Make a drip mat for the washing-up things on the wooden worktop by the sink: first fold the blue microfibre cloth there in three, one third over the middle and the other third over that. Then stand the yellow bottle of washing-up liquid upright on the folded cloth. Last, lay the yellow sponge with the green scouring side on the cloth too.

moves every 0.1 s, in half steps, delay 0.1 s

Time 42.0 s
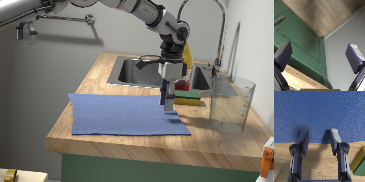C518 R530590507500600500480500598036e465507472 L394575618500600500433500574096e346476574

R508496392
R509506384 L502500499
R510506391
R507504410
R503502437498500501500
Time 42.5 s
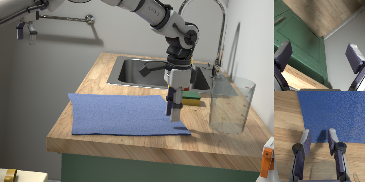C518 R533589482500600501480500598032e467502451 L395575618500600500433500574096e346476574

R498500467
R498498488
hold
hold
hold
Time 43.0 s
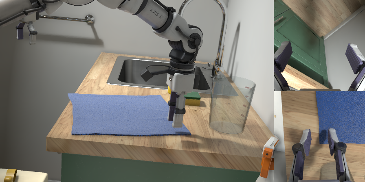C518 R533590476500600500480500598032e468503444 L395575618500600500433500574096e346476574

R496508500
R496520500 L496498500
R496530500
R497530499
R497528499
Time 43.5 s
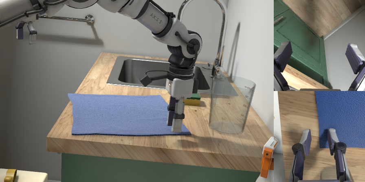C518 R533594476500600500480500598031e469504444 L394575618500600500433500574096e346476574

R496524500
R496514500
hold
hold
hold
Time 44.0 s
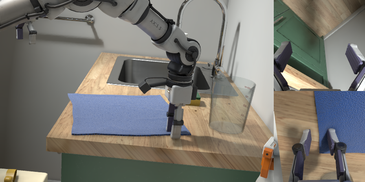C518 R533598476500600500480500598031e470506445 L394575618500600500433500574096e346476574

R496504502500500500492
R497504506500500500484
R495504507
R495504507498500501492
R495504507498500501492
R495504507
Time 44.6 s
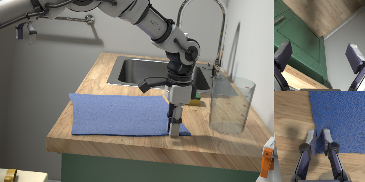C518 R533598477500600500480500598007e470506446 L394575618500600500433500574096e346476574

R495504507500500500495
R496504509
hold
hold
R496502500
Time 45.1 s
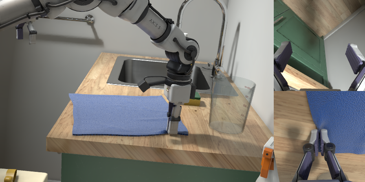C518 R532598479500600500480500598002e470506448 L394575618500600500433500574096e346476574

R496500500497500499500
R496494502492500498500
R496484502485500497500
R496474505477502494500
R496466505472502494500
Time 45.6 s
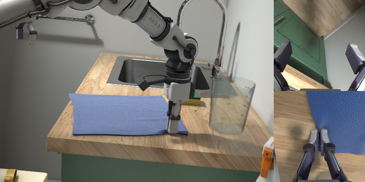C518 R532597479501600495480505598002e469505450 L395575618500600500433500574096e346476574

R493458508472500494500
R494456510475500495500
R494456514478500496500
R493458517479500495500
R492460523483500498500
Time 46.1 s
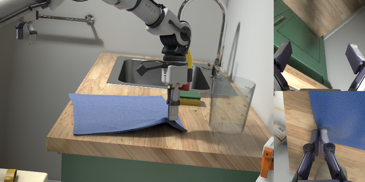C518 R532588482505597475481526595002e466502460 L394575618500600500433500574096e346476574

R492462527487500498500
R492466532490500498500
R491468534490500498500
R488474538495500498500
R488478541500500500500
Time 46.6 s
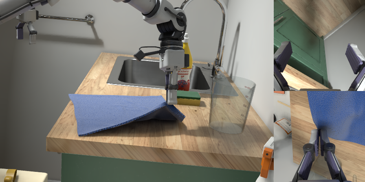C518 R531579488507593464482536591002e463501469 L394575618500600500433500574096e346476574

R488484541
R489486540503500501500
R489488540504500500500
R490488537
R492492523
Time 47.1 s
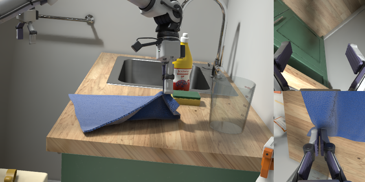C518 R528576498507593465481535592002e460502476 L394575618500600500433500574096e346476574

hold
R497498499
hold
hold
R496500502500500500500
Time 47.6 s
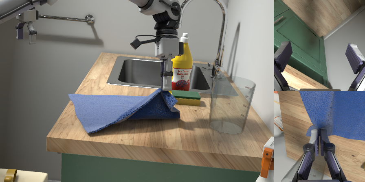C518 R528575501507594466481535592002e460502478 L394575618500600500433500574096e346476574

R492506520504500500500
R488512538508500502500
R487518552513500502500
R487524557514500504500
R487532557515500503500
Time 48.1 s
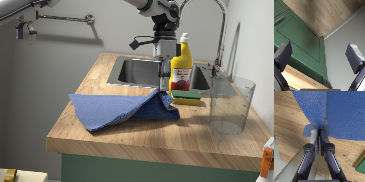C518 R526578509506596471481529594002e459504481 L394575618500600500433500574096e346476574

R486538550517500502500
R488544545520500503500
R488550541520500503500
R492548532520500503500
R493540522517500502500
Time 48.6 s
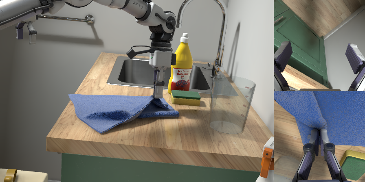C518 R524588521503599484481516597002e460509486 L394575618500600500433500574096e346476574

R494524510513500502500
hold
hold
hold
hold
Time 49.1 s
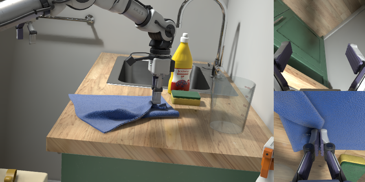C518 R523593523501600491480509598002e461511486 L394575618500600500433500574096e346476574

R497498499496494497500
R497498499490488494500
R496494500482480491500
R494490501477474490500
R495490503474472489500
R495490503472470490500
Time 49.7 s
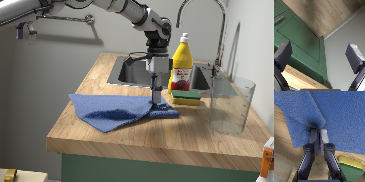C518 R523592523508598482470520593002e459511489 L394575618500600500433500574096e346476574

R494492501471472488500
R494494501471472488500
R496496500474474485500
R496498500475474482500
R494500501474474480500
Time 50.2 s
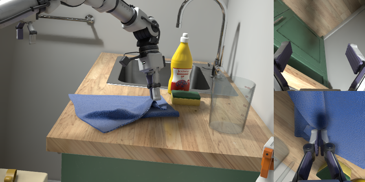C518 R523591524523590464453543577001e454511497 L394575619500600500433500574096e346476574

R494502501474476480500
R494504501474476480500
R493506499475476479500
R496504500482480483500
R496502500487488489500
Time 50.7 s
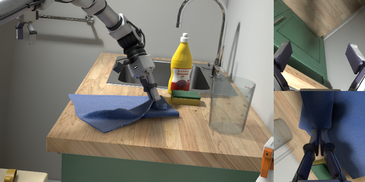C518 R522592524546575453448566554001e447509503 L394575619500600500433500574096e346476574

R497500499493494495500
hold
hold
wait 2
R498498496
R497498495
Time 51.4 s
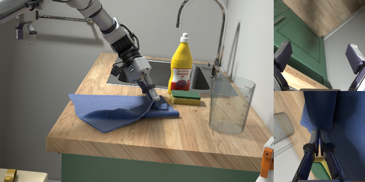C518 R522593525553570452448572547001e445510505 L394575619500600500433500574096e346476574

hold
R498498496
hold
hold
R499498498499500498514
hold
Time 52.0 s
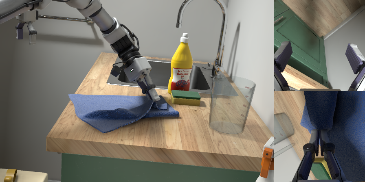C518 R522593524553570452449572547001e446509505 L394575619500600500433500574096e346476574

hold
hold
R497498499500500500504
R496496500
R491484505
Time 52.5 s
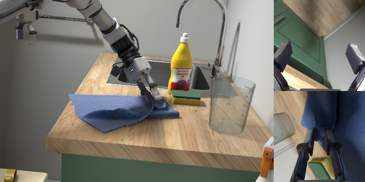C518 R522592524553569451449572547020e445510505 L394575619500600500433500574096e346476574

R484464508
R477446508503502501516
R471440502505504502500
R468452483511510503500
R466472461517520507500
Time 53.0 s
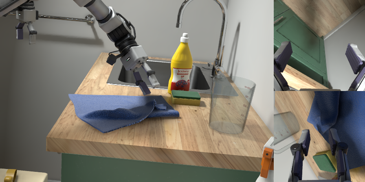C518 R517583526552571452449571549036e441503505 L394575619500600500433500574096e346476574

R464488444523528510500
R464496436527530513500
R464498431527530513500
R463500429526530511500
R461500430526530511500
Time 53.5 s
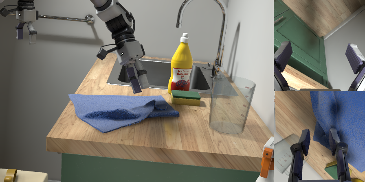C518 R509580512536583458457555572036e440491493 L394575619500600500433500574096e346476574

R461500430526530511500
R462498432527530513500
R462498432525530514500
R463498434524530512500
R464498431526530511500
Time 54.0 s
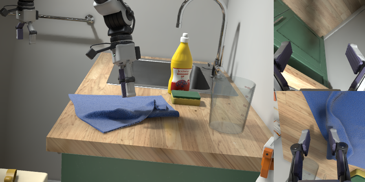C518 R500580496519594471473533590036e443481472 L394575618500600500433500574096e346476574

R462498432526530511500
R462496432524530512500
R463498434524530512500
R465502439524528512500
R469518446523526510500
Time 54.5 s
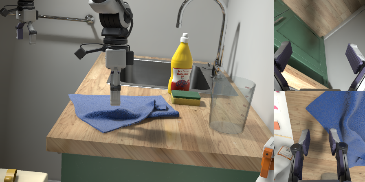C518 R491580480505599490495510599036e448479440 L394575618500600500433500574096e346476575

R473538453517520507500
R480554467509512504500
R489558483
R494546497
R496522500
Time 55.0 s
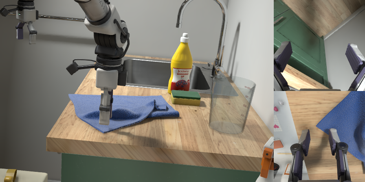C518 R487591472500600501507499600036e454490415 L395575618500600500433500574096e346476575

hold
hold
hold
R499510498500502500500
R500522500
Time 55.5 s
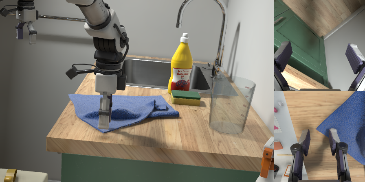C518 R487593472500600500507500600036e455492416 L394575618500600500433500574096e346476574

R500530500
R497526499
R497516499
hold
hold
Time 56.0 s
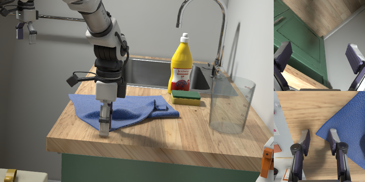C518 R487598472500600501508499600036e458494417 L394575618500600500433500574096e346476575

hold
R496504502498500501491
R497506506498500501482
R498504508
R497506506498500501490
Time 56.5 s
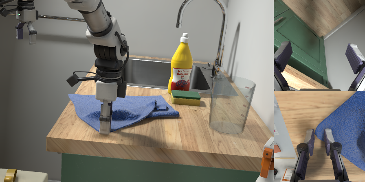C518 R487598473500600501508499600017e458493419 L394575618500600500433500574096e346476575

R498506508
R498504508498500501495
R498504508500500500495
R498504508
R498504505
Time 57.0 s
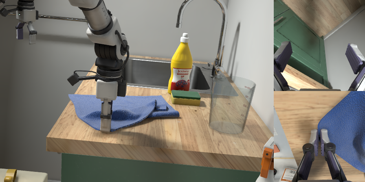C518 R487598475500600500508500600003e457492423 L394575618500600500433500574096e346476574

hold
hold
R496500502
R494480506500498500500
R489458513500496500500
R480438522500492500500
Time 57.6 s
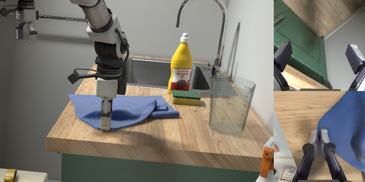C518 R487596476500600501507499600003e457491424 L395575618500600500433500574096e346476575

R469434532500490500500
R463438538500488500500
R460446544500486500500
R456454550500484500500
R453464557501482502500
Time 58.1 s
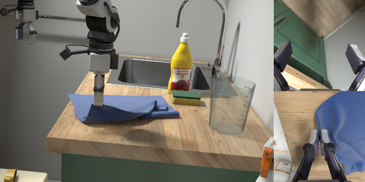C518 R480582485501600500498500600003e446478433 L394575618500600500433500574096e346476574

R450474560501480502500
R450484560501480502500
R449500558501480502500
R449512558503480501500
R451522558503480501500
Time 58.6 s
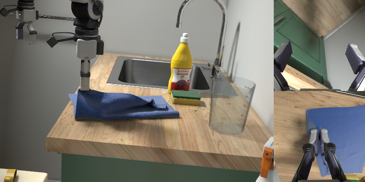C518 R468578499500600499482501598003e432468455 L394575618500600500433500574096e346476574

R453528557503480501500
R456540550502482504500
R463550545504486503500
R470552536503488501500
R476544527503490501500
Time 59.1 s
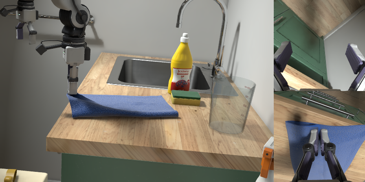C518 R458587512500600499468501595003e421470478 L394575619500600500433500574096e346476574

R485528515
hold
hold
hold
R499498498500500500521
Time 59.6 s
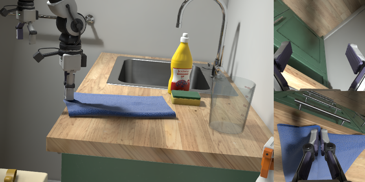C518 R456592515500600500465500594003e420473486 L394575619500600500433500574096e346476574

R497498499
hold
hold
R499498498
R499494498
R499480498
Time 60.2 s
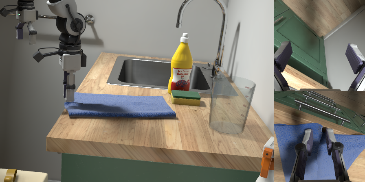C518 R456592515500600500465500594024e420473486 L394575619500600500433500574096e346476574

R499458498500500500503
R504446520500504500508
R515454553500512500500
R526474588500518500500
R533496605501522502500
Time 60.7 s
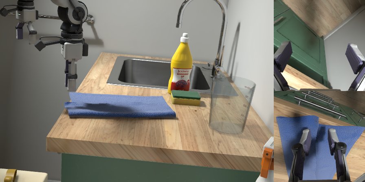C518 R457583519500600500468500595032e415471486 L394575618500600500433500574096e346476574

R534510611501522502500
R533516609503524501500
R526524588502520499500
R517536557
R506536524504506498500
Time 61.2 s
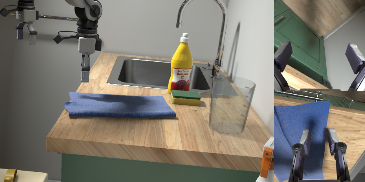C518 R465585544499600499486501599032e418483501 L394575619500600500433500574096e346476574

R501522506
R500506500
hold
hold
hold
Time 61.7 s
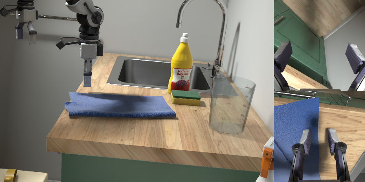C518 R466590548500600500488500599032e420486504 L394575619500600500433500574096e346476574

hold
hold
R501500497
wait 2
R499498498
hold
R499500498
R498510496
R496520493
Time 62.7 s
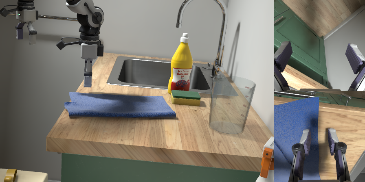C518 R466590548500600500488500599032e420487504 L394575619500600500433500574096e346476574

R496528493498498501500
R498528492
R498528492
R496526493
R497516495
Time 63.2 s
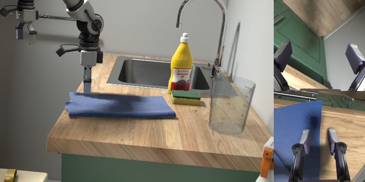C518 R466596547500600499487500599032e422489506 L394575619500600500433500574096e346476574

hold
hold
hold
R497504495501500502492
R498504492503500501484
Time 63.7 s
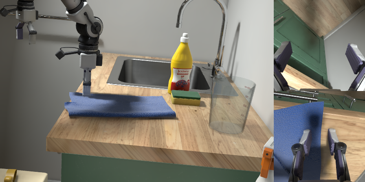C518 R466598546500600499487501599032e423490507 L394575619500600500433500574096e346476574

R499504489
R500504491502500499491
R502504490
R502506490500500500495
R501506488
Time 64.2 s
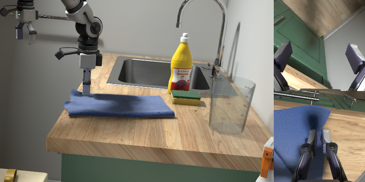C518 R466598545500600500487500599008e423489505 L394575619500600500433500574096e346476574

R499504489
hold
R499504494
R499504494498500501490
R500502496501500502500
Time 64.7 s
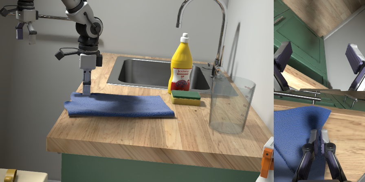C518 R466598543500600500487500599003e423488505 L394575619500600500433500574096e346476574

R500494496508500502500
R499486494517500502500
R500474491526500502500
R500462491530500502500
R500456487531500504500
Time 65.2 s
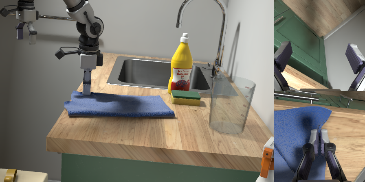C518 R466595543498600509487490599003e424485500 L394575619500600500433500574096e346476574

R501454484529500503500
R500458479522500504500
R501460477518500504500
R503464471515498503500
R503466467512500501500
